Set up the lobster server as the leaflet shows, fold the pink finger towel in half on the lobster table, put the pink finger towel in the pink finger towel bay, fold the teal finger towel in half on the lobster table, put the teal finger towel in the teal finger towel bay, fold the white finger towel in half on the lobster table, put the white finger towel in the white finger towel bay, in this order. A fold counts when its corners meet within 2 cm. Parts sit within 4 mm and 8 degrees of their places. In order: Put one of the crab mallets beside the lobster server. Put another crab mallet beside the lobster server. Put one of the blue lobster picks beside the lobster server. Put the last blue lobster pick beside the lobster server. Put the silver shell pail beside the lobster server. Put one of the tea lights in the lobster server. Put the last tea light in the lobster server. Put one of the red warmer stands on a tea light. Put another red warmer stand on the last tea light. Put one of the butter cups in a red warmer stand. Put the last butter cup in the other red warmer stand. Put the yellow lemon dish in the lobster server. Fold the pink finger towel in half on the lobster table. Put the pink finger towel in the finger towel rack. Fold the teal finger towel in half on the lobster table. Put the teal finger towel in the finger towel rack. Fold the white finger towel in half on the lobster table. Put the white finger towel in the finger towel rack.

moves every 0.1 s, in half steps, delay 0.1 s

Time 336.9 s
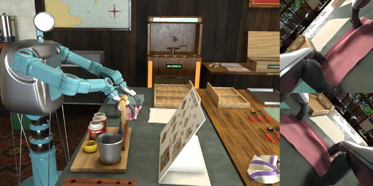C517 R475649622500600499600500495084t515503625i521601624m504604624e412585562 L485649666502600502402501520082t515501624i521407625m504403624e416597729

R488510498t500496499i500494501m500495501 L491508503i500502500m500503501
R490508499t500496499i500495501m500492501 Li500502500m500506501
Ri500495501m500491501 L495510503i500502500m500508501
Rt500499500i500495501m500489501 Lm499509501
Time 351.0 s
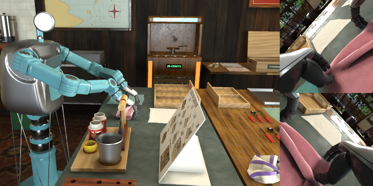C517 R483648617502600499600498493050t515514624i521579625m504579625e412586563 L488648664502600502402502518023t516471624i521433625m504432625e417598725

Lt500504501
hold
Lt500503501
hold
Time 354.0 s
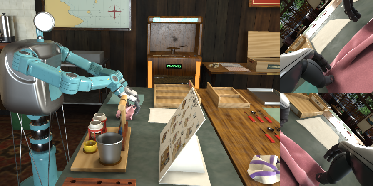C517 R485641616502600499600498493049t515515625i521579625m504579625e413583562 L488648664502600502402501518019t515471623i521438625m504436625e417598725

R470502501499500502500 Lt500501500i500499500
R473512500
R483520501501500502500 Lt500501501
R492528500 Lm500500501
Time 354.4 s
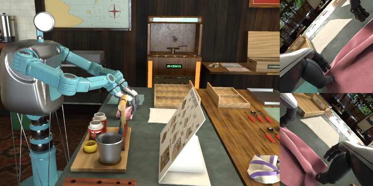C517 R480643617501600499600499493049t515515625i521579625m504579625e412585560 L488648664502600501402501518021t515472623i521437625m504436624e417598725

R496528499e499506504 Li500499501
R498524501
R499516502 Li500501500
R500514500 Lm500501500
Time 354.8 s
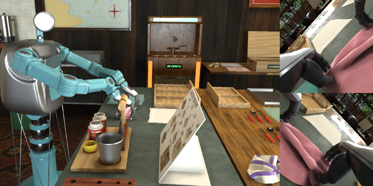C517 R479647617501600499600499493049t515515625i521579625m504579625e411586560 L488648664502600501402502518021t515472624i521436625m504436625e417598725

R502508501
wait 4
R500506500t499500499
L500508500
R500506500
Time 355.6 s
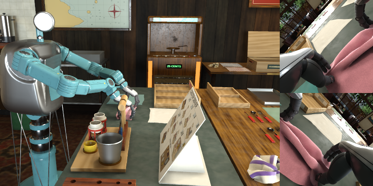C517 R479648617500600499600500493050t515514624i521579625m504579625e411587561 L488648664502600501402502518020t515472624i521437625m504437625e417598725

R500508500
hold
hold
Rt500501501
hold
Rm501500500
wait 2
Lt500501500i500499500m500499500
R501508498499500502500m499500500 L501508502501498502500t500505500i500494501m500494500
L499508502t500510500i500489500m500489500
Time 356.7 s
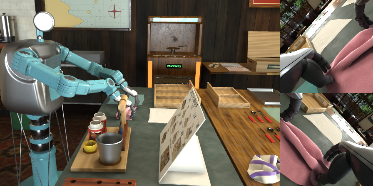C517 R479648617500600499600500493050t515514624i521579625m505579625e411586561 L488648664502600501402501517020t515472624i521437625m504436625e417598725

R500510500499500502500 L496508501t500511500i500488500m500488500
R500508500 L491508501t500511501i500490500m500490500
R501508498 L491506501t500508500i500493500m500492500
L491506501t500506500i500494500
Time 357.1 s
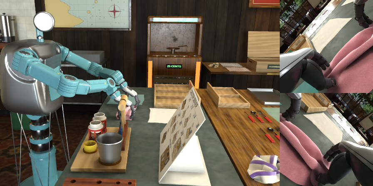C517 R479648617499600499600501493049t515514625i521579625m504579625e412586561 L487648664501600502401501517042t515482624i521425625m504425625e416598725

R501510498 L491506501
R501510498499500502500 Lm500497501
L498508501t500496500i500502500m500500501
Rm501501501 Lt500489499i500507500m500504500
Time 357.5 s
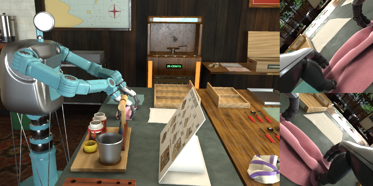C517 R479648617498600499600502493050t515514625i521579625m504579625e412586562 L485648664501600502401501517048t515484624i521421625m504421625e416599726

Rt501502500 Lt501483498i500511499m500506499
Lt501485498
Ri500501501 Lt501493499m500505499
Lt500499500m500504500
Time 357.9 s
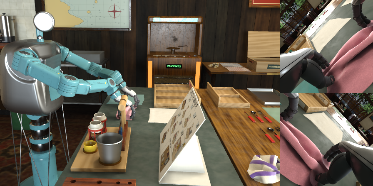C517 R480648617498600499600502493050t515514625i521579625m505579625e412586562 L486649664502600502401501517027t516469622i521429624m504425624e416599726

Rm500502501 Lt499503501i500502500
Rt500504500i500497500m500498501
R498508499t500506500i500494500m500495500 L498508499t500496500i499506500m500504500
L498510499t501491498i499509499m500506500
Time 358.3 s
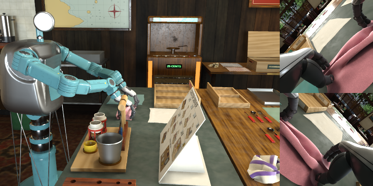C517 R480648617499600499600501493046t515516625i521577626m504578626e412586561 L486648664502600502401501517026t516469623i521430625m504428625e416599726

Rt500505500i500493500m500494500 Lt501490497m500506499
Rt500505500i500493500m500495500 L496510501t501491497i500509498m500506499
Rt500505500i500492499m500495500 Lt500494498i500508498m500505499
Rt500505500i500496499m500494500 Lt500497500
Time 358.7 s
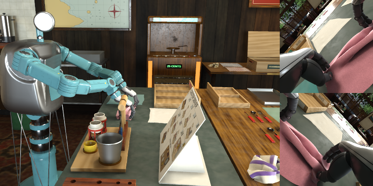C517 R480648617499600499600501493036t515521625i521572626m505573626e412586561 L486649664502600502401502517010t517460620i521436624m504434624e416599726

Rt500505500 Lt500498500m500503500
Rt500505500m500499500 Lt500498500i500506499m500503500
R496510499t500506499 L496510501t500497500i500506499
Rt500506499 Li500506499m500504500
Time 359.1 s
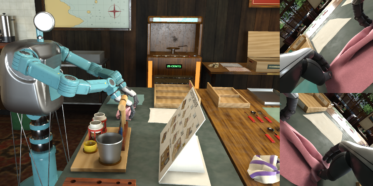C517 R480648617499600499600501493030t515526625i521570625m505573626e412586561 L486649664502600502401502517007t516458621i521438624m504435624e416599726

Lt500496499i500507498m500504499
Rt500504500 Lm500505499
Rt500503500 Lt500496499i500507498
Rt500503500
Rt500504500m500499500 Lm500504499
Rt500504500 Lt500496499i499508498
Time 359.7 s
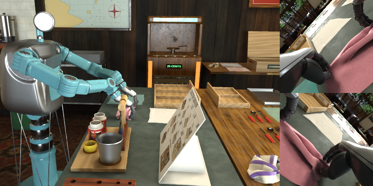C517 R480648617499600499600501493026t515531625i521571625m504574626e412586561 L486649664502600502401502517004t516457621i521439625m504438624e416599726

Rt500505500
Rt500506500m500499500 Lt500495498m500504499
Rt500504499 Lm500504499
Rt500508497i500495499m500496499
Rt501514495i499491498m500494498
Rt501518494i499489497m500492498
R498508499t501513496
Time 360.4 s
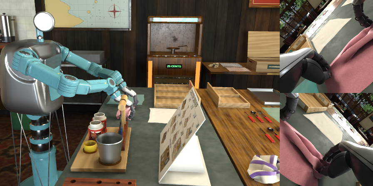C517 R480648617498600499600502493013t516540622i521565624m505572625e412586561 L486649664502600502401502517003t516457621i520439625m504439624e416599726

Rt500506498i500495499
hold
Rt500504498
Ri500495499
Rt500504499m500498500 L496510501
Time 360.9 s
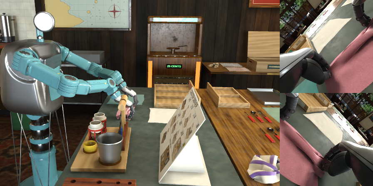C517 R480648617498600499600502493003t516547621i521563624m504567624e412586561 L486649664502600502401502517003t516457621i520439624m504439624e416599726

hold
R498504499m500497500 L498510501
Rt500505498i500494499
R498504501 L498508499
hold
Rt501505498i500494498m500497499 Li500508498m500503499
L497508501
hold
Ri499494498m500498500 Lt500494498
R498504499 Li500508497
hold
Rt501506498
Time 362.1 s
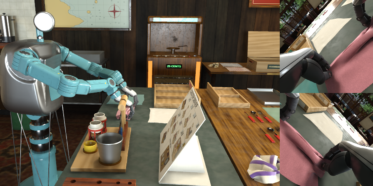C517 R480648617498600499600502493001t516547621i521563624m504565624e412586562 L486648664502600502401501517002t516457621i521440624m504440624e416599726

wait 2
R498502499i500493498
R498500499 L498504499
R498498499 L498502499
R500496500 L498498499
R500494500m500498499 L498496501
R500490500 L498492499
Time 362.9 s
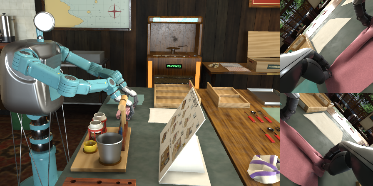C517 R479648617498600499600502493001t516547621i521562624m504565624e412586561 L486648664501600502401500517001t516457621i521441624m504440624e416599726

R500488500 L500488500
R500486500 L501486498
R500482500 L500482500
R502478501 L500480500
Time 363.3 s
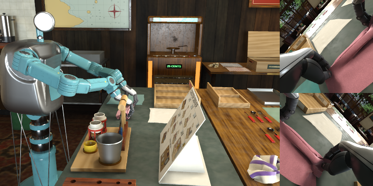C517 R479645617498600499600502493001t516547621i521562624m504564624e412585561 L486646664501600502401500517001t516457621i521441624m504440624e417598726

R502476501 L500476500
R500476500 L501476498
R500476500 L500476500
R500476500 L500476500
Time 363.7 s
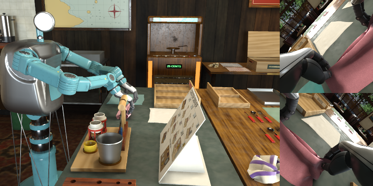C517 R479640617498600499600502493001t516547621i521562624m504564624e412583560 L486641664501600502401500517001t516457621i521441624m504440624e418596727

R500476500 L500476500
R501478498 L500478500
R501484498 L500482500
R500488500 L499488502t501494498
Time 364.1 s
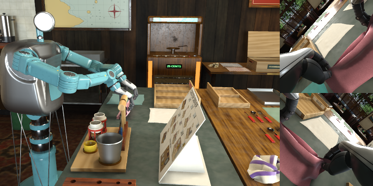C517 R479635617498600499600502493001t516547621i521562624m504564624e413581559 L486636664501600502401501517001t516457621i521441624m504440624e418594727

L501494502
Lm500502500
hold
hold
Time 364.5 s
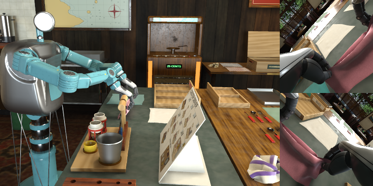C517 R479634617498600499600502493001t516547621i521562624m504564624e413580559 L486635665501600502401500517001t516457621i521441624m504441624e418594727

Li500507498m500503499
hold
R500496500 L500496500i499508498
R500488500 L500488500t501493498
R500480500 L500478500
R500472500 L500472500t501492497i500508497m500503499
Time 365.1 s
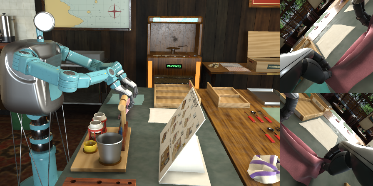C517 R479632617498600499600502493001t516547621i521562624m504564624e413579559 L486632664501600502401501517000t516457622i521442625m504442624e419593727

R500468500e504478495 L500468500
R500464500 L500466500t501492497
R500464500 L500464500e510478503
R500464500 L500464500
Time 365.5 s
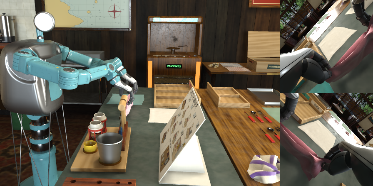C517 R479624617498600499600502493001t516547621i521562624m504564624e414575558 L486625664501600502401501517000t516457622i521442625m504442624e420589728

R500470500 L500470500
R500476500 L501476498
R500484500 L501484498
R500490500 L500490500
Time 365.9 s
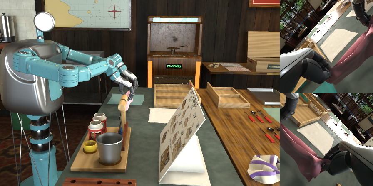C517 R479619617498600499600502493001t516547621i521562624m504564624e414573558 L486620664501600502401501517000t516457622i521442625m504442624e422587728

hold
L500498500
hold
L500500500
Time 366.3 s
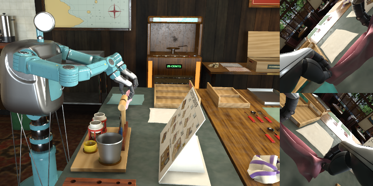C517 R479618617498600499600502493001t516547621i521562624m504564624e414573558 L486619664501600502401500517000t516457622i521442625m504442624e422586728

hold
hold
hold
hold
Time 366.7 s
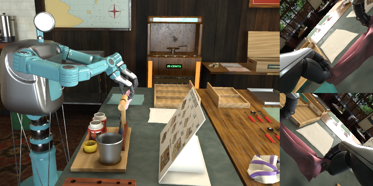C517 R479618617498600499600502493001t516547621i521562624m504564624e414573558 L486619664501600502401500517000t516457622i521442625m504442624e422586728

hold
hold
hold
hold
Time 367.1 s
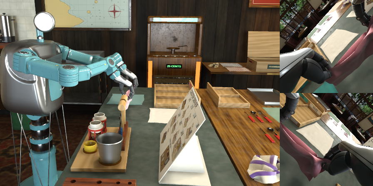C517 R479618617498600499600502493001t516547621i521562624m504564624e414573558 L486619664501600502401500517000t516457622i521442625m504442624e422586728

hold
hold
hold
hold
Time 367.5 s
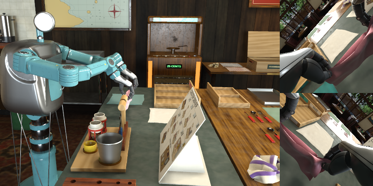C517 R479618617498600499600502493001t516547621i521562624m504564624e414573558 L486619664501600502401500517000t516457622i521442625m504442624e422586728

R494500500501498498500 L494500500
R487502500 L487500500
R479502500500496500500 L479502502500498500500
R475504501500496500500 L472502502499496502500
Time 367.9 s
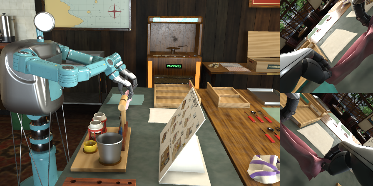C517 R477619617498600499600502494001t516547621i521562624m504564624e413573557 L483619665501600502401501516000t516457622i521442625m504442624e421587729

R472504502500496500500 L470504503499496502500
R470504501498496499500 L470504503500496500500
R470504501498496499500 L468504503
R472504502500496500500 L468502501500496500500
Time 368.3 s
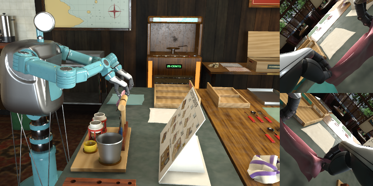C517 R471620617499600498600501497001t516547621i521562624m504564624e411574554 L477620665501600502401501514000t516457622i521442625m504442624e419589731

R477510501501496498500 L470504501
R481516500501496498500e493502489 L472506502499496502500
R489522501 L478514504
R498526501 L485520502
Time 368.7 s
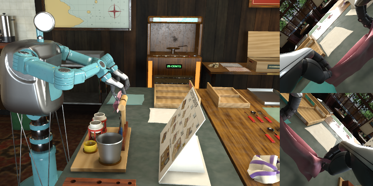C517 R467623617500600499600500500001t516547621i521562624m504564624e410575551 L471621666500600501401500511000t516457622i521442625m504442624e418591733

R504530499499500502500 L494528500
R511528499 L502530499
R515524500 L511528499
R516522501 L515526498502500501500
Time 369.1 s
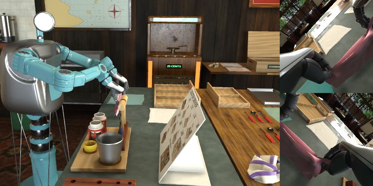C517 R469628617499600498600501500001t516547621i521562624m504564624e410578553 L471627665500600501401500511000t516457622i521442625m504442624e417594733

R521518500499500502500 L519524500501500502500
R522518496 L523522499
R523518499501500502500 L525520499499500502500
R523518499 L525518499e505494491
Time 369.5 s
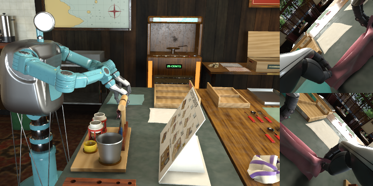C517 R473633617498600498600502500001t516547621i521562624m504564624e411579555 L476632665498600502401498511000t516457622i521442625m504442624e417595731

R523516499 L524516497499500502500
R521518498499500502500 L524516497
R521518498 L523520499499500502500
R523518499499500502500 L525520501
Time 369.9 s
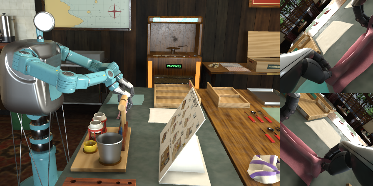C517 R478636617496600498600504500001t516547621i521562624m504564624e412581558 L481636665496600502401496511000t516457622i521442625m504442624e418594728

R523518499 L523520499501500502500
R521518498501500502500 L523520499
R520518498 L523518499
R520520498 L523518499499500502500
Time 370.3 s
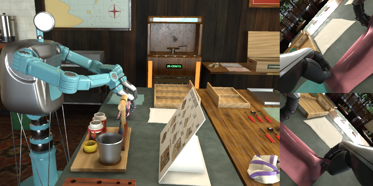C517 R483640617494600499600506500001t516547621i521562624m504564624e413582562 L486640665495600503401495511000t516457622i521442625m504442624e419594724

R521520498500500500500 L523520499
R521518498499500502500 L524520497
R519516500 L520518498
R515514500 L515514498500500500500
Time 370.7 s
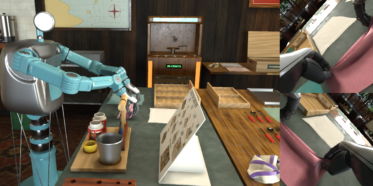C517 R487644616493600499600507500001t516547621i521562624m504564624e414584565 L490644664494600502401494511000t516457622i521442625m504442624e419594720

R510510501500500500500 L513510500
R508508500 L511506499
hold
hold
